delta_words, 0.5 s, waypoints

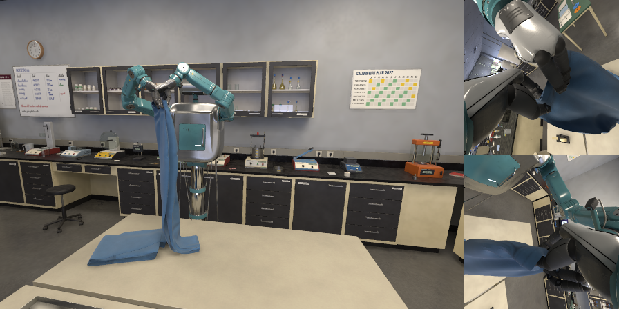R -386 -42 1201, 20 90 -39, 92 -4 39, 1, tips 15 36 125, 22 52 126, 5 54 128. L -358 -45 1148, 7 96 -26, 92 4 38, 2, tips 14 -33 124, 23 -49 125, 8 -51 127. Base. Camera 778, 0 18 98, 100 -1 0

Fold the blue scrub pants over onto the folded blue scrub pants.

R left 30 down 24 near 2 tipaway 1 cw 1 close 1t504533486i497479490m500486492 L left 28 down 26 near 4 cw 1 close 2t505471488i496520490m497512493 B500500500
